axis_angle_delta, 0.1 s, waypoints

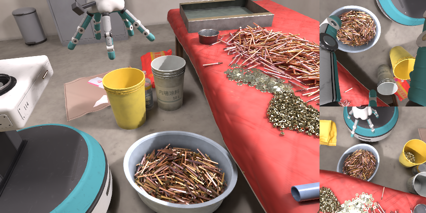R 426 65 686, 0 0 -100, 0 100 0, 158, tips 0 -90 147, 112 -37 130, 53 73 147, -53 73 147, -112 -37 130. Camera 505 -595 928, 5 79 -60, 99 -11 -7

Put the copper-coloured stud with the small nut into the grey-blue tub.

position: 0.3 0.1 0.0; rotation: 0.00 -0.98 -0.20 1.3; gripper: 15.6; thumb: 0.0 0.6 0.0; index: 0.0 0.0 0.0; middle: -0.3 -0.4 0.0; ring: 0.3 -0.4 0.0; little: 0.0 0.0 0.0
